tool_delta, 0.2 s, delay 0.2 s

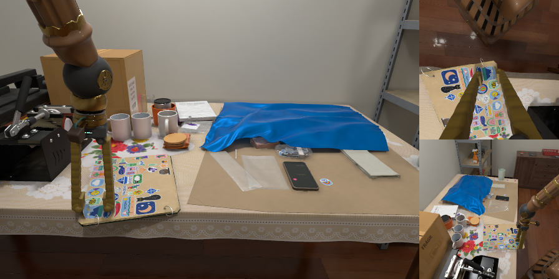R -288 430 560, -12 99 -2, -97 -12 -21, 45. Camera 462, 0 41 91, 100 -1 0

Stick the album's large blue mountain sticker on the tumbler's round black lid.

R500498503501500499498
